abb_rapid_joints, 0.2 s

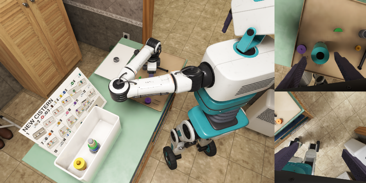R joints 123 48 -86 115 124 -106 73, 335 -191 1179, 0 0 -100, 0 -100 0, 128. L joints 71 86 -70 138 -89 92 121, 290 326 968, -1 0 -100, 94 -34 -1, 80. Torso joints 397. Base. Camera -344 604 1849, 53 -16 -83, -30 -96 0
T_ROB_R: MoveAbsJ [123.4,48.1,-85.6,115.0,123.7,-105.8,72.7], vmax, fine, tool0;
T_ROB_R: g_MoveTo 128.0;
T_ROB_L: MoveAbsJ [71.2,85.9,-69.6,137.8,-89.2,92.3,121.5], vmax, fine, tool0;
T_ROB_L: g_MoveTo 79.9;
Set_torso [397.4];
Set_base [0.0,0.0,0.0];

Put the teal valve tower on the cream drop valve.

T_ROB_L: MoveAbsJ [65.9,85.9,-73.3,137.4,-96.3,86.3,121.3], vmax, fine, tool0;
